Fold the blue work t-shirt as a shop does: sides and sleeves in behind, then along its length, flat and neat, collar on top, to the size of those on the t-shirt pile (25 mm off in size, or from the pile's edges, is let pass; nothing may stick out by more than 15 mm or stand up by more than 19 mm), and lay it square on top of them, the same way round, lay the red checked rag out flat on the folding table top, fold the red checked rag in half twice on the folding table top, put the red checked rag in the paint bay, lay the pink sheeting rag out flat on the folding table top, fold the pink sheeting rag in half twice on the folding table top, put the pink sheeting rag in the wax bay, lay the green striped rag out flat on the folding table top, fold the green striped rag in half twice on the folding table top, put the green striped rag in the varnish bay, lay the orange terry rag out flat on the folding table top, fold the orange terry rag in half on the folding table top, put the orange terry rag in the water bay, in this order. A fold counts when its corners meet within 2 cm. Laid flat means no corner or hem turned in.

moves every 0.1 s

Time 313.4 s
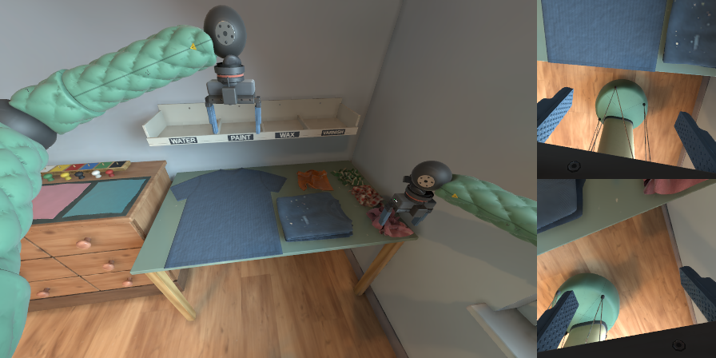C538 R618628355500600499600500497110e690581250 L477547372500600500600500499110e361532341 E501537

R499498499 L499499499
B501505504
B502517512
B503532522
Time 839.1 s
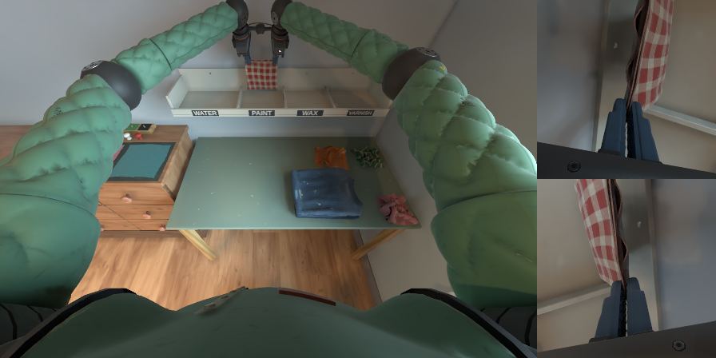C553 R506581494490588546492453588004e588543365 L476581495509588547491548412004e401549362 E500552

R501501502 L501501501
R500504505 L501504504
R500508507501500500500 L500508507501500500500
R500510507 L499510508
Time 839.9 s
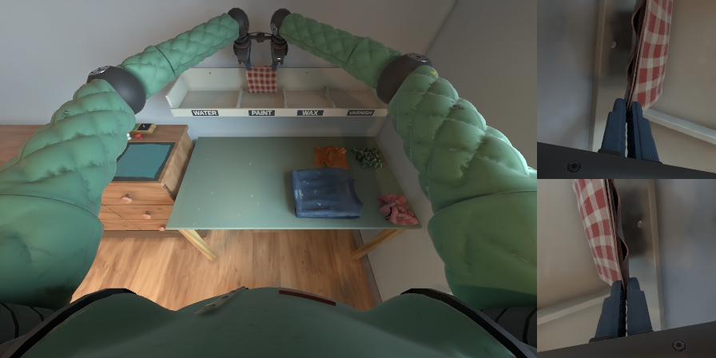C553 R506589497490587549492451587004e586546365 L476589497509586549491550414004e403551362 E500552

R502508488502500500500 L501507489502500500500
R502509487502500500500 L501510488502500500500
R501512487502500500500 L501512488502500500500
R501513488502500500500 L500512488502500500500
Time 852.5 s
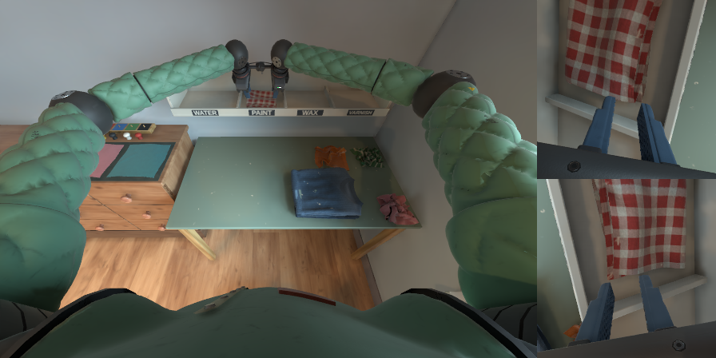C553 R506603463490590542492457590028e611551358 L476603463509590543491544411026e378561352 E500552

R500469478494500500500 L500468477494500500500
R502472478495500500504 L499471478495500500500
R508481479495500500500 L494480479495500500500
R516485480496500500500 L489483480496500500504
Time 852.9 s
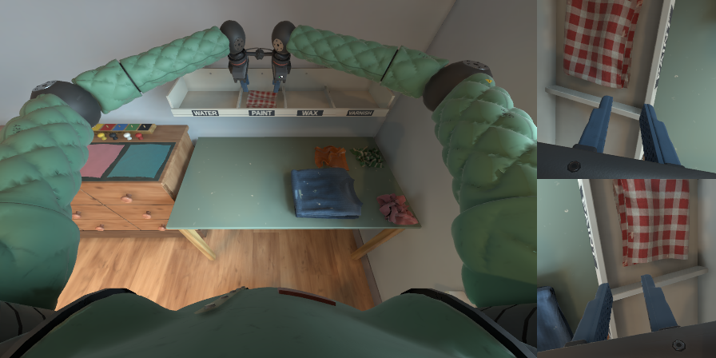C553 R508592455490593536492464593032e615546357 L475592455510593536491537408031e374555351 E500552

R524487479496500500500 L483487479496500500500
R530488479496500500504 L478488478496500500500
R527492481e517499492 L479492481
R521496486498500500500 L483496486498500501500
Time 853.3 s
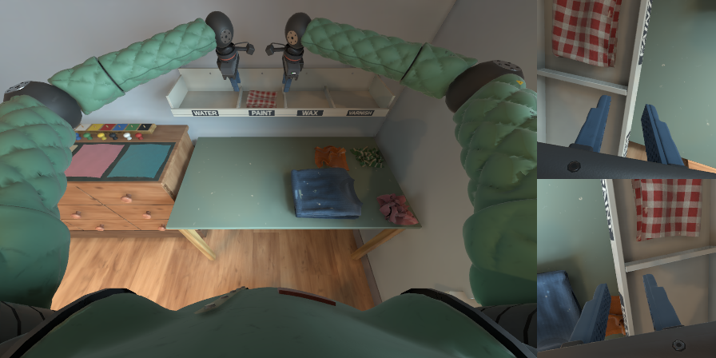C553 R519588446490594531492468594036e626544351 L466587446510594532492533406035e365553346 E500552

R511498492 L491498491
L497499497499500500504
L501500500
hold
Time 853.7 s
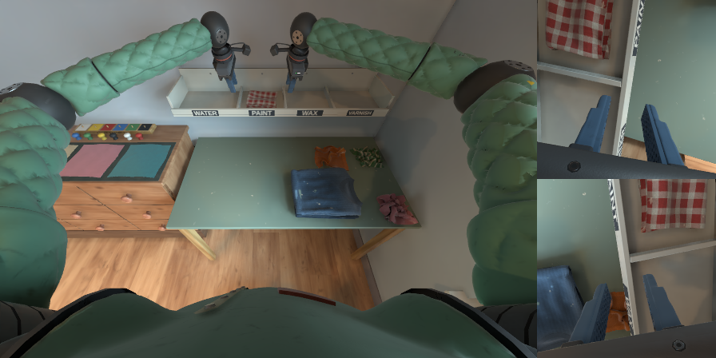C553 R521588445490595530492469595036e628544350 L464587445509595531491531405039e364553345 E500552

hold
L501497498500500500497
hold
hold
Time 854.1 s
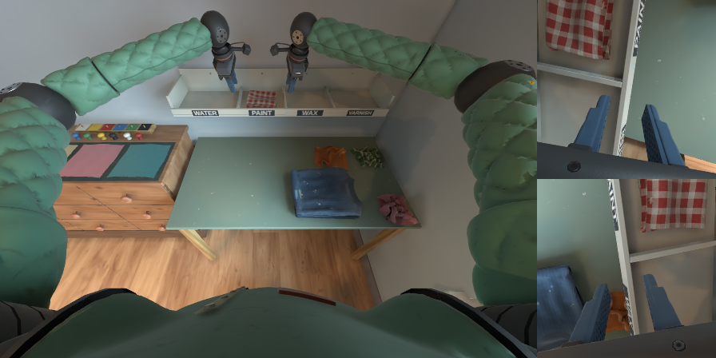C553 R521588445490595530492469595036e628544350 L464587445509595530491531405036e364553345 E500552

R501499499
L500499499
hold
R499499500500500500496
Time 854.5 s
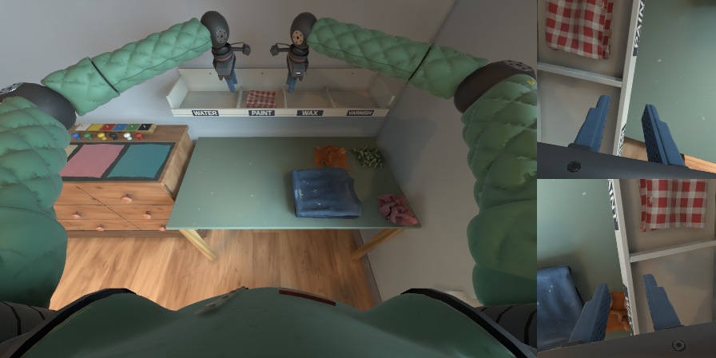C553 R522588445490595530492469595036e628544350 L464587445509595530491531405036e364553345 E500552

R495502505502501499500
R490506512504502499487
R485512520505504499500
R483516525506505498492
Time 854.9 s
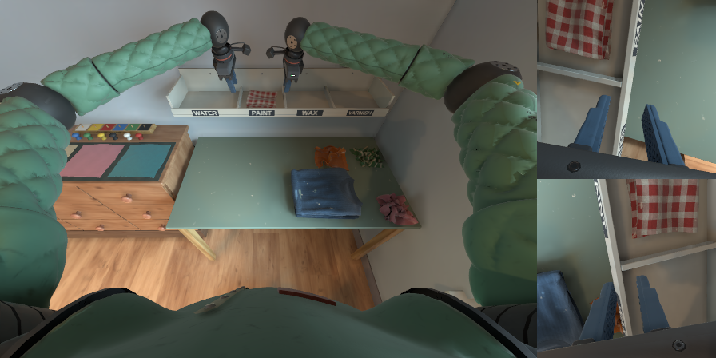C553 R517591451492594534494465594023e622546353 L464587445509595530491531405036e363553345 E500552

R484517525507505497500
R485517522508505497494
R489518517508505498500e475510510
R492518514508504499500
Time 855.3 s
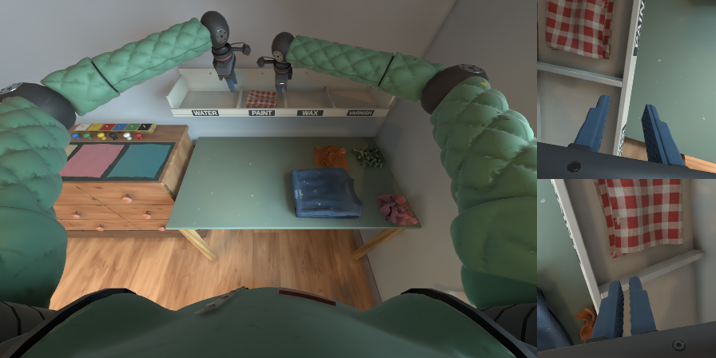C553 R511600461499590544500456590009e613549357 L464588444509595530491531405036e364553345 E500552

R494519511507502499500
R495522510505500500500
R496523509505500500500
R497523508505500500491
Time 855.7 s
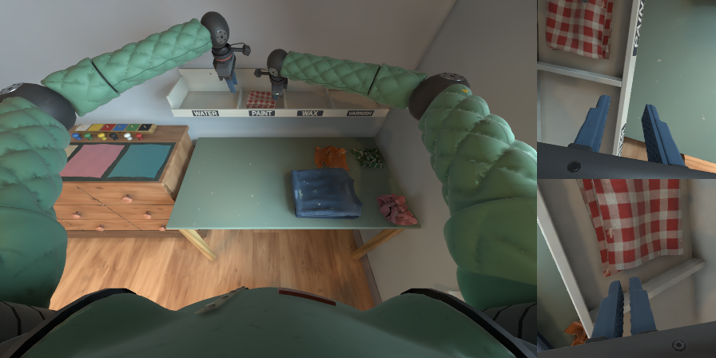C553 R508611466501586551501449586009e609555359 L464588445509595530491531405036e364554345 E500552

R497521506505500500500
R498517503505500500500e490513502
R500514501
R501510501
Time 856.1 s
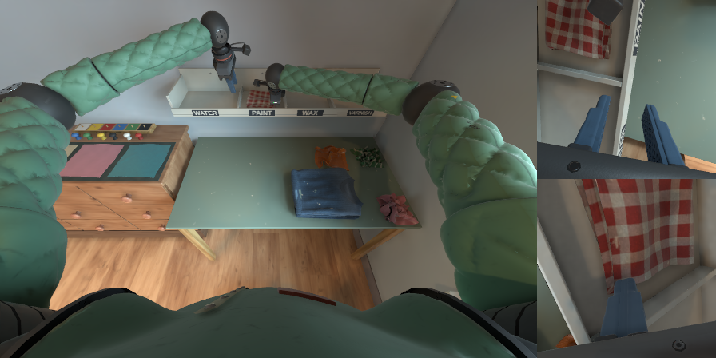C553 R507619469501582557501443582000e608558359 L464587444509595530491531405036e364553345 E500552

R501507500
R502504500
hold
hold
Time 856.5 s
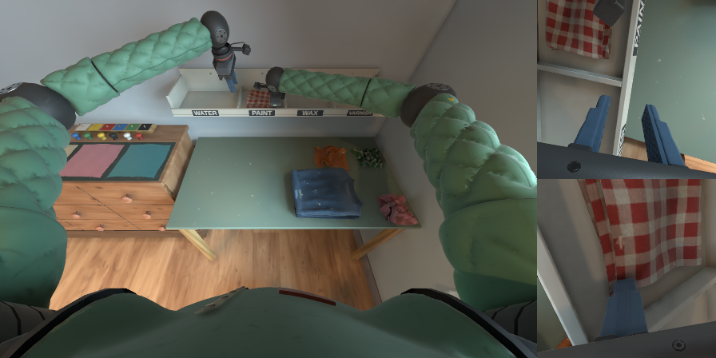C553 R507622469501582557501443582000e607560359 L464587444509595530491531405036e364553345 E500552

hold
hold
R501498498
R501498497
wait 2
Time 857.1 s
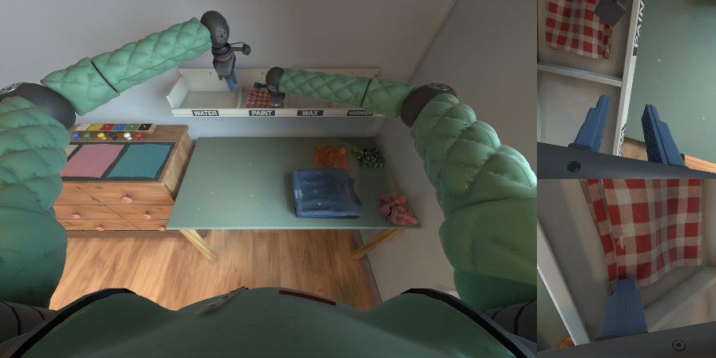C553 R507622469501582557501443582000e607560359 L464587444509595530491531405036e364553345 E500552

R502498499
hold
hold
R501500499
R502502500
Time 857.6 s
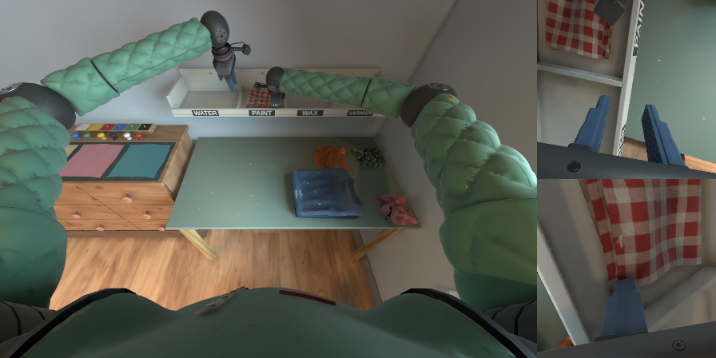C553 R507622469501582557501443582000e607560359 L464587444509595530491531405036e364553345 E500552

R502503500
R501503499
hold
R501501499
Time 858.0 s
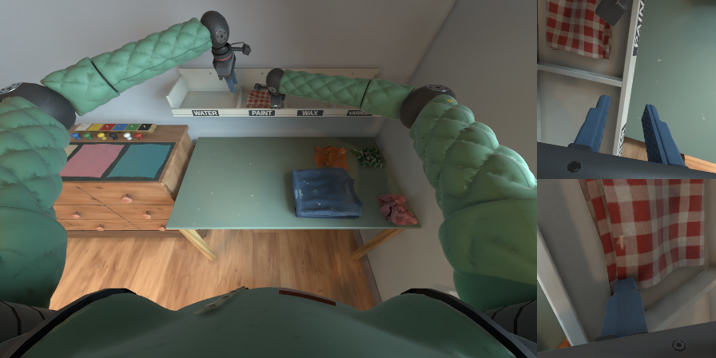C553 R508623470501582557501443582000e607561359 L464587445509595530491531405036e364553345 E500552

R501501501
R501501501
R501501502
R501501502
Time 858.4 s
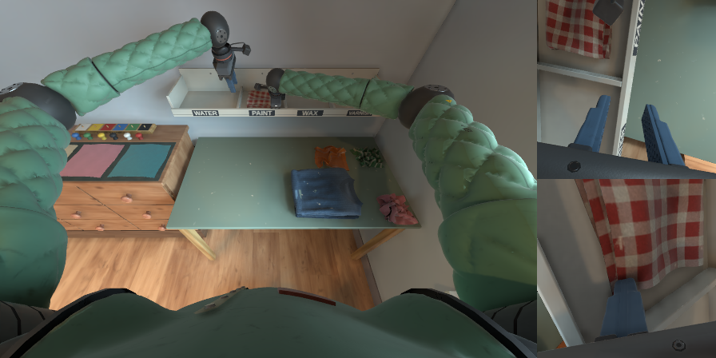C553 R508623471501582557501443582000e607561359 L464587445509595530491531405036e364553345 E500552

R501501502
R501501502
R501501502
R501501502
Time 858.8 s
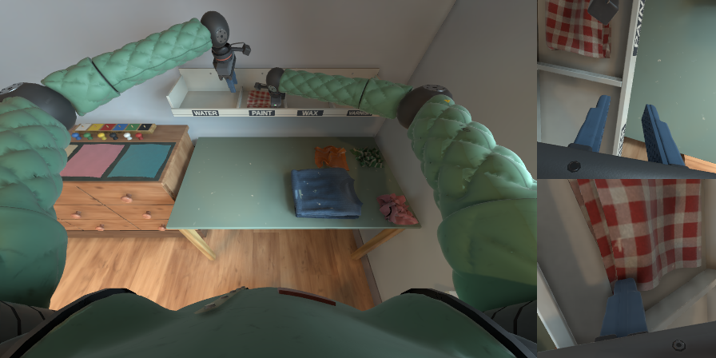C553 R508623472501582557501443582000e606561360 L464587445509595530491531405036e364553345 E500552

hold
hold
hold
R501500499504500500500
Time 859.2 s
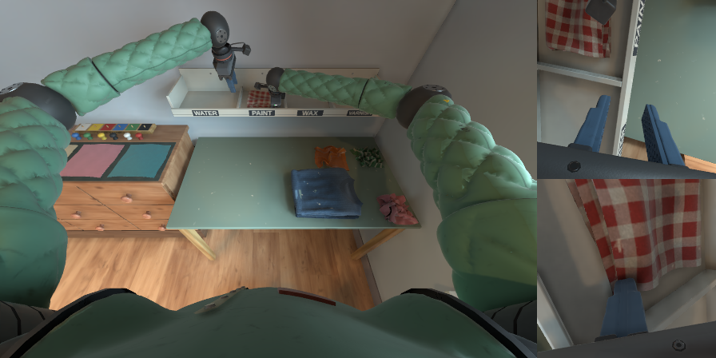C553 R508623473501582557501443582000e605561360 L464587445509595530491531405036e364553345 E500552

R501500499508500500500
R501499498510500501500
R501499498509500501500e498506500
R501499498507500500500
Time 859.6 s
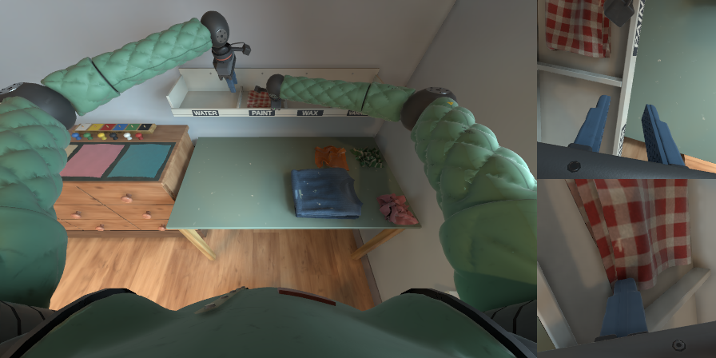C553 R508623472500574568501432574000e608562358 L464587445509595530491531405036e364553345 E500552

R500499499505500500500
R501499500503500500500
R501499501
R501499502
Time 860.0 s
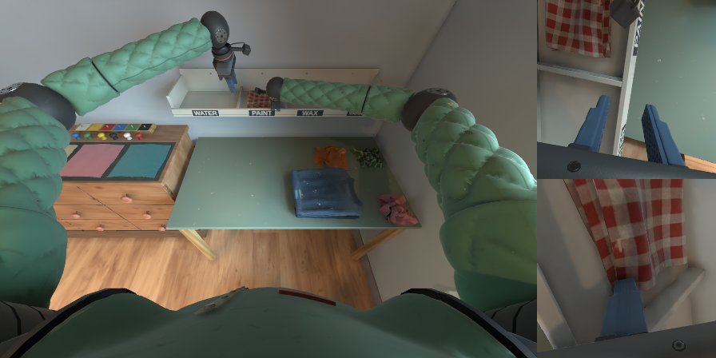C553 R508623473501571570501430571000e609563358 L464587445509595530491531405036e364553345 E500552

hold
hold
hold
R501498499499500500500
R501496499
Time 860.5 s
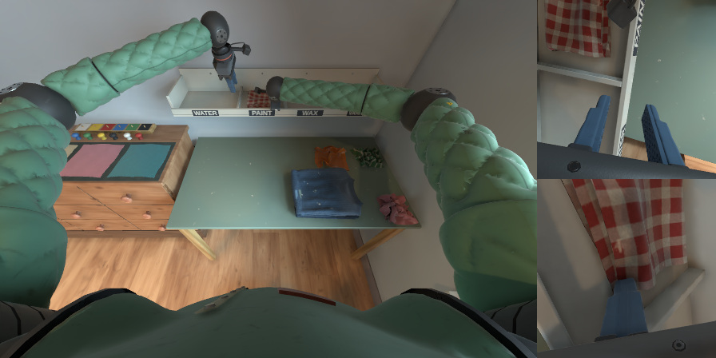C553 R508623473501572570501430572000e609563358 L464587445509595530491531405036e364553345 E500552

R501494499498500500500
R501491498496500500500
R500487496494500500500
R500485494491500500500
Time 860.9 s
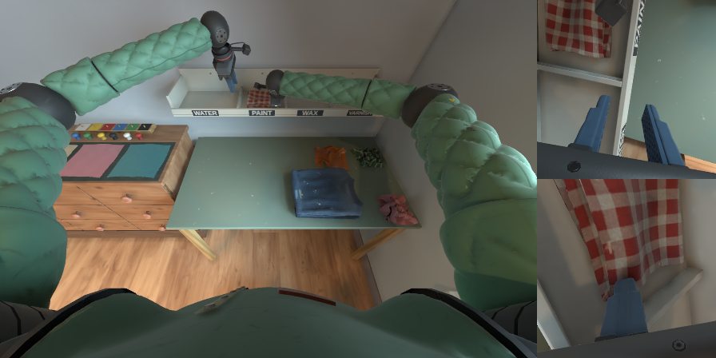C553 R507619472501576564501436576000e608560359 L464587444509595530491531405036e364553345 E500552

R500481494490500501500
R500480495491500501500
R500487497494500500500
R500495498
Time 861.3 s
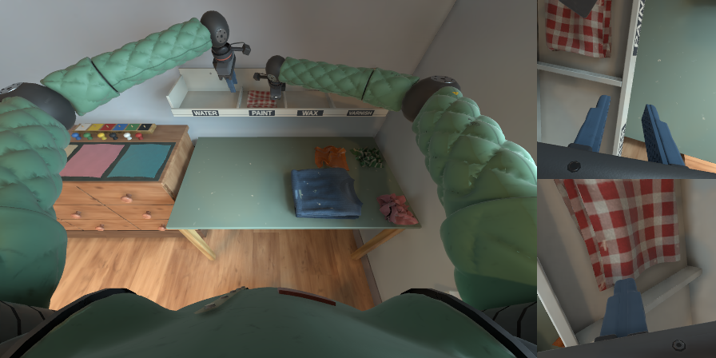C553 R507613471500583556501444583000e606556360 L464587445509595530491531405036e364553345 E500552

hold
hold
R501499496497500500500
R501500494494500500500
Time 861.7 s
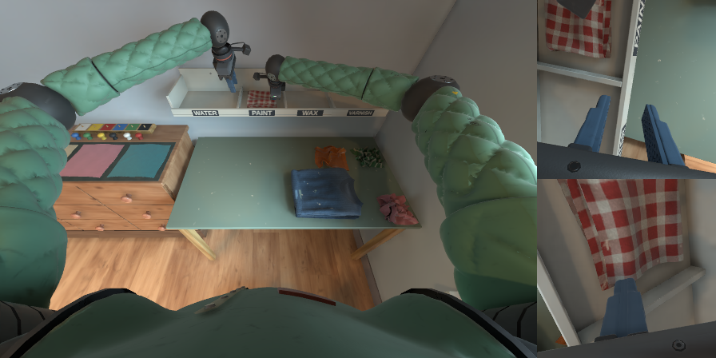C553 R507613471500585553501447585000e606556360 L464587444509595530491531405036e364553345 E500552

R501501492491500500500
R502502490488500500500e484501505
R503503491487500500500 Le508502505
R503504492487500500500
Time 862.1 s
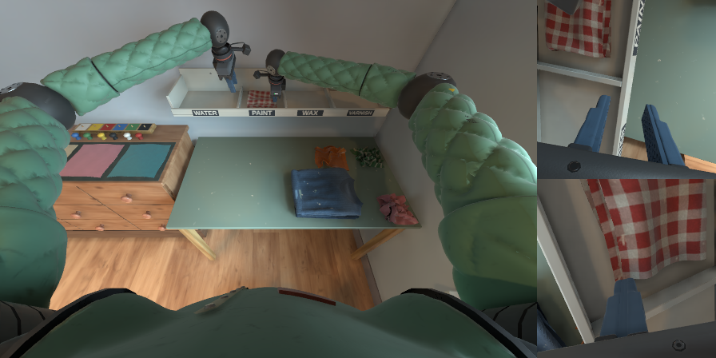C553 R507616468500593537501463593000e603555361 L464588444509595530491531405036e364554345 E500552

R502504492487500500500
R502506493487500500500
R501505496487500500500
R502506496486500500500
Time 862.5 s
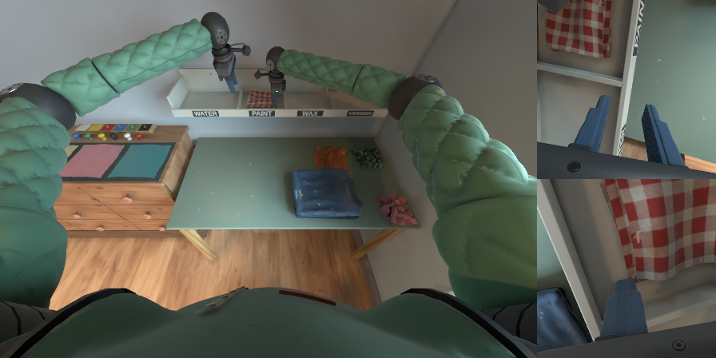C553 R508619466500598518501482598000e597556362 L464588444509595530491531405036e364554345 E500552

R501507496487500500500
R502509497487500500500
R501508497489500500500
R501506497491500500500
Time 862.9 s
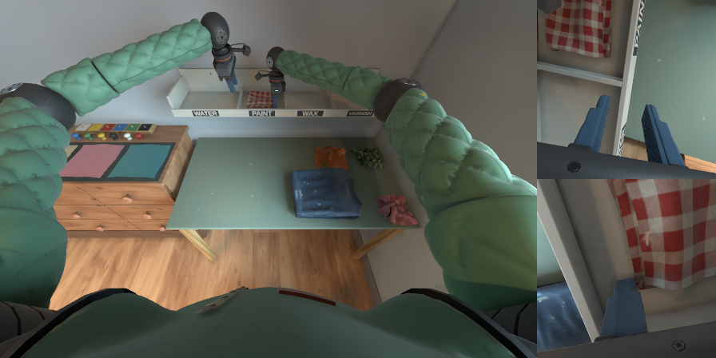C553 R508623465500600499501501600000e589559364 L464588444509595530491531405036e364554345 E500552

R501504498495500500500
R502504499
R501503499 L502498498
R500501499500500500500
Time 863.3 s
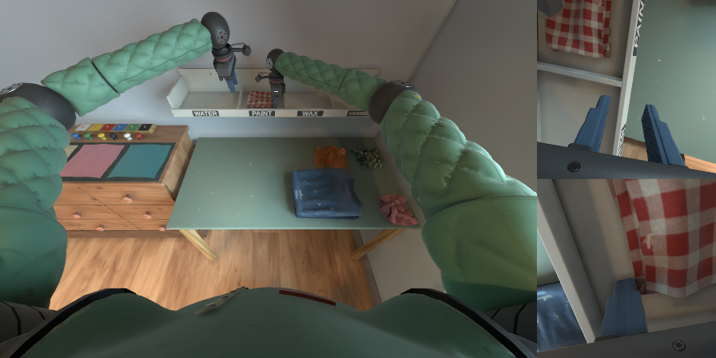C553 R508625465500600496501504600000e586561364 L464588444509595530491531405036e364553345 E500552

R501500500
R501500501
R501499502
R500499502
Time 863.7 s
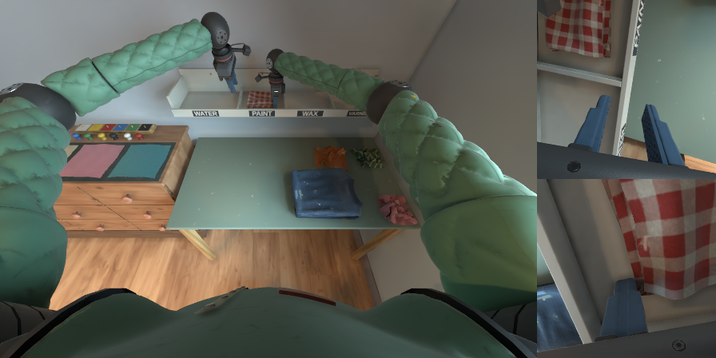C553 R508625466500600496501504600000e585561365 L464588444509595530491531405036e364554345 E500552

R500499502
R501499502
R502499502
R501498502
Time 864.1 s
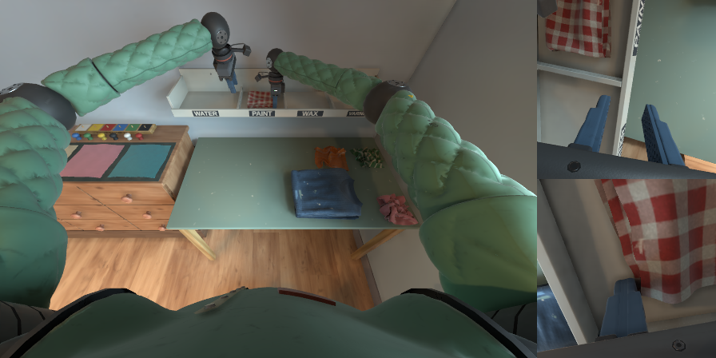C553 R508625468500600496501504600000e583561365 L464588444509595530491531405036e364554345 E500552

hold
hold
hold
hold
hold
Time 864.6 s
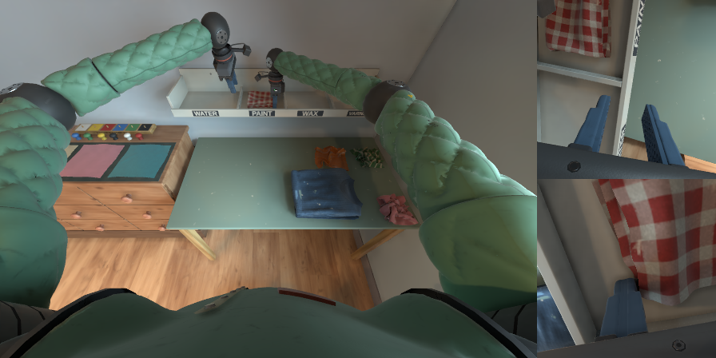C553 R508625468500600496501504600000e583561365 L464588444509595530491531405036e364554345 E500552

R502497499
R501496499
R501495499
R501496498
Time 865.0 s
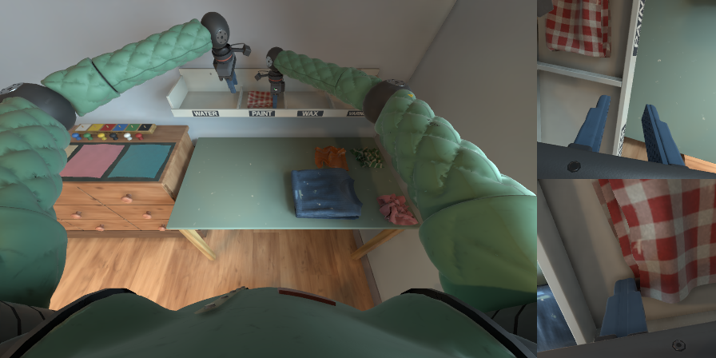C553 R508624468500600496501504600000e583560365 L464588444509595530491531405036e364553345 E500552

R502496497
R502496495
R502495492
R502495490
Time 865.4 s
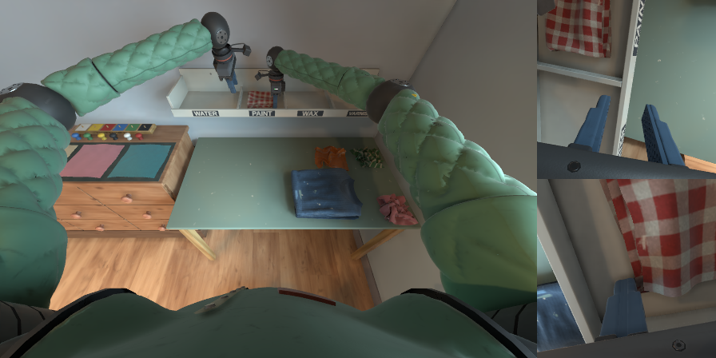C553 R508623466500600496501504600000e585560365 L464588444509595530491531405036e364554345 E500552

R501496493
R500497496
hold
hold
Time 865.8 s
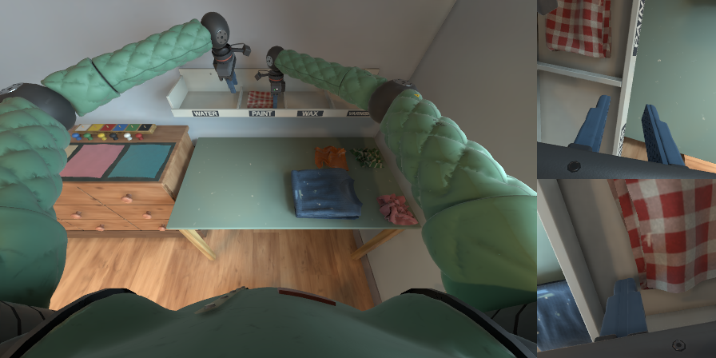C553 R508623465500600496501504600000e586560365 L464588444509595530491531405036e364554345 E500552

hold
hold
R502491498502500500500 L502498497
R502483498504500500514 L501498496
R503475497506500500508e501489500 L500499494499500500500
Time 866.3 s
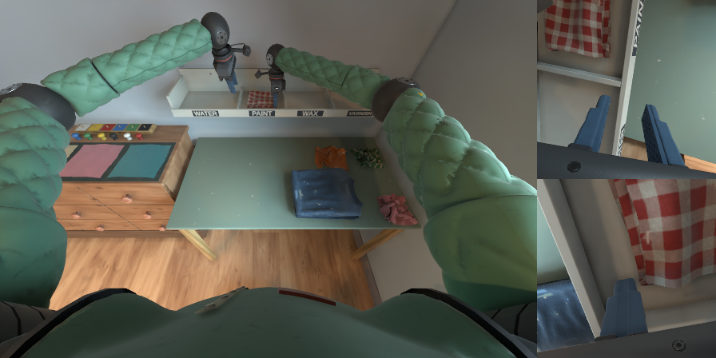C553 R508620465501600499501501600000e589558364 L464588444509595530491531405036e364554344 E500552

R503470495508500500510 L499500491498500500500e503503502
R503471493509500500500 L499500489
R504477491508500500508 L499500488498500500500
R509485488506500498500 L498503486498498498500
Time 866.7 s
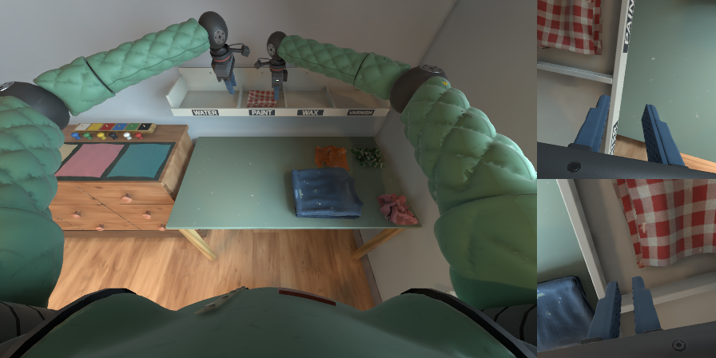C553 R509607462501599512501488599014e598551363 L463588440510596528491529405036e362552343 E500552

R516489485503500496504 L496505485499496496500
R525490479502501496500 L494510482499495495500
R534491474501501495504 L493512480499495495503
R541492470501500495500e533495487 L493515477499495495500
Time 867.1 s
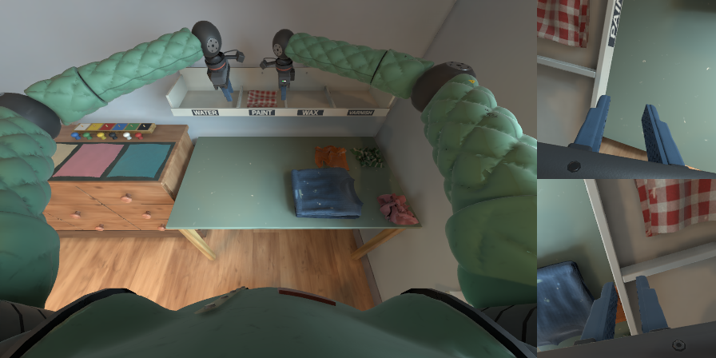C553 R519604454508598516501484599022e611548358 L460592433514595527500527404036e355557338 E500552

R544492467501500495504e535494485 L492516476499495494500e497512495
R545493468501501495500e534496484 L491517476499496494495
R542497470501500495500 L490518477499496494500
R539502471499500494500 L491520478499497495500
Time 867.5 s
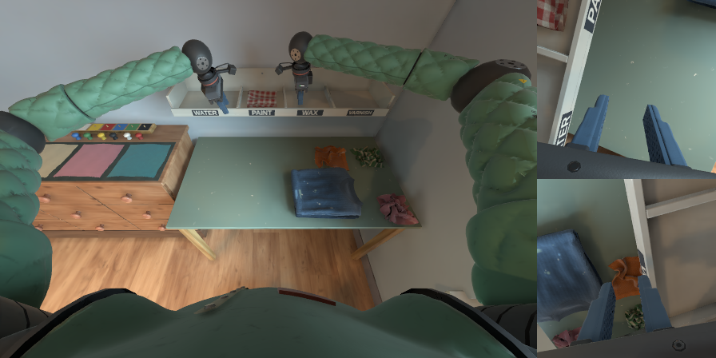C553 R537602441515597519499481598026e628544350 L455600423520594527509526404036e346562330 E500552

R537502473498501494503 L494516481500499495497
R537505474497501494500 L495518481501500495500
R537508474497501494500e519500487 L494517482501500495500
R538510474497501494500 L495517481501500495500
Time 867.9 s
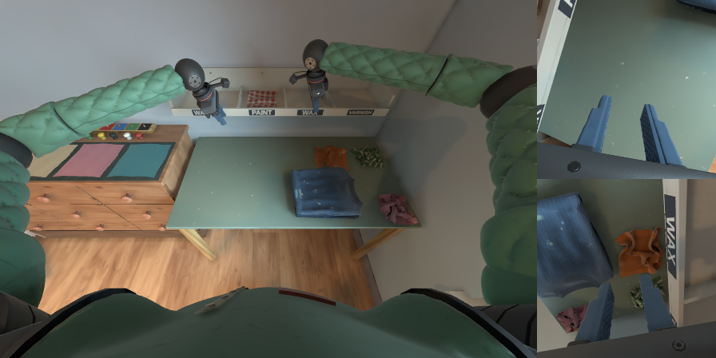C553 R553604430524596515499484599029e641544342 L453609416527592528512526404033e339568321 E500552

R538511474498501494503 L496516481501500495500
R537515473498501494500 L496518481501500495503
R535517474497501494500 L496518481501500495500
R536520474497501494500 L496519482501500495495
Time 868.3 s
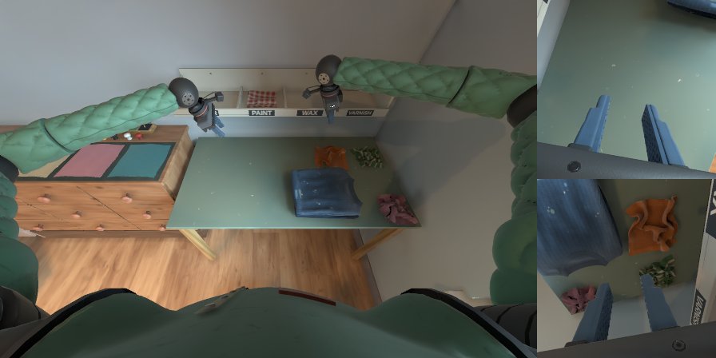C553 R568611420532594512499488599032e651546334 L450617408534589530514526405036e333572313 E500552

R536522475498501494503e515507486 L495519482500500495500e492508486
R537525475498501494500e515507486 L495520482500500495500e492506486
R534525477498500494500 L497518483501500495500e494509487
R528521481498500495500 L497516486501500496500
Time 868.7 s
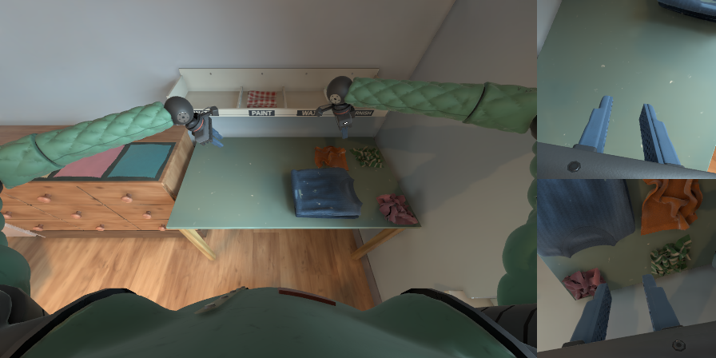C553 R584623409541591509499491600035e660548326 L448626401540586530516526405031e328575305 E500552

R519514487498501497500 L498511489501500497500
R510507493 L500505494
R503503497500500499504
hold
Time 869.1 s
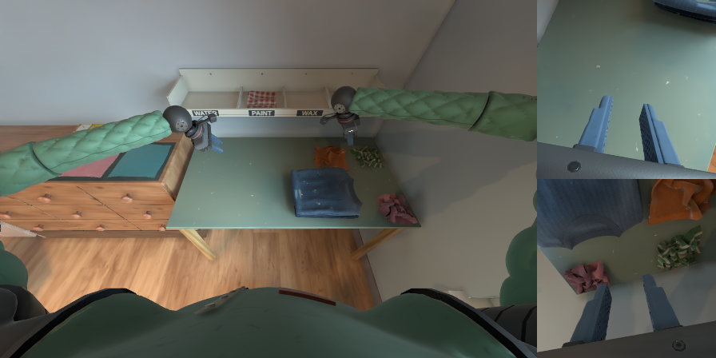C553 R589627406544590507499492600035e662550323 L448630399543585531517526405031e326576302 E500552

hold
hold
R500498498500500500497 L500498498
hold
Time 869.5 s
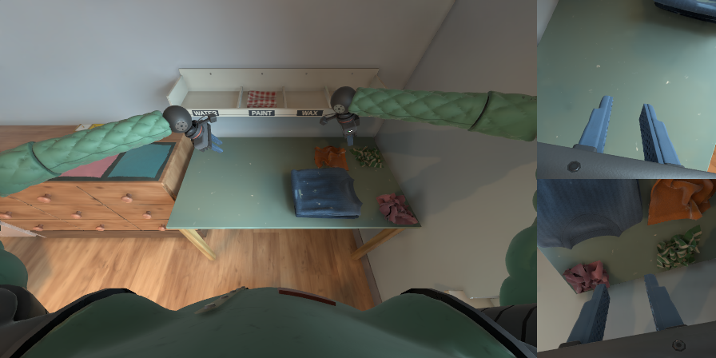C553 R589627406544590507499492600037e662550323 L448630398542585531517526405031e326576302 E500552

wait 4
R500499499
hold
R500499499
hold
hold
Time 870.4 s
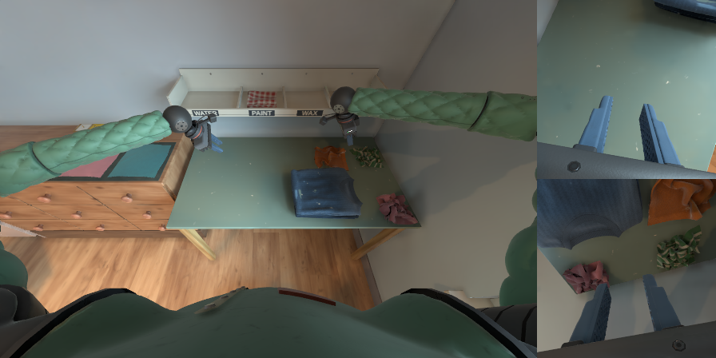C553 R589627406544590507499492600036e662550323 L448630398542585531517526405031e326576302 E500552

B500503500
B500514500
B500527500
B500535500
